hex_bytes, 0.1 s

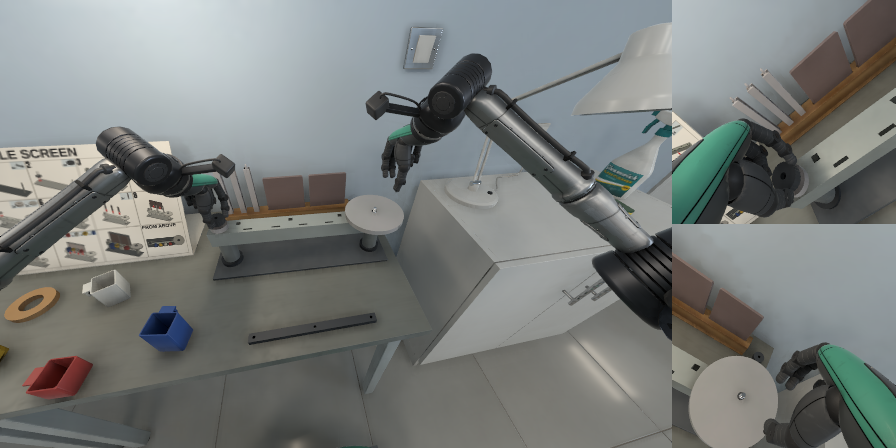R 134 251 438, 0 100 0, -12 0 99, 42, tips 15 18 124, 24 76 125, 6 76 125, -10 40 66, -21 39 60. L -260 334 389, 0 100 0, 11 0 -99, 10, tips 6 -30 125, 26 -65 125, 7 -45 69, -10 -41 62, -22 -41 57. Base. Head -8 30. Camera 494, 2 66 75, 100 -3 0

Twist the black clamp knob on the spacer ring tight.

8008008008008008008EE800800800800800800800800800800800800800800800800800800800800800FEB80080080080C8137FC800800800800800800800800800800800800800800
